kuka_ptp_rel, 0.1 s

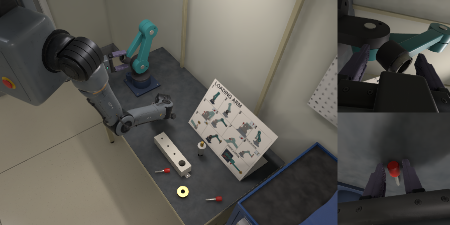R joints 3 6 17 62 -48 -51 -70, 419 -261 22, 18 35 -92, -98 -4 -21, 33. L joints 5 -9 4 59 -43 12 65, 558 -7 220, 77 -64 0, 0 0 100, 88. Torso joints 584. Base. Camera -414 -753 1264, 56 27 -79, 44 -90 0

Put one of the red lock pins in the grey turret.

R: GRIP(1.1)
L: GRIP(51.0)
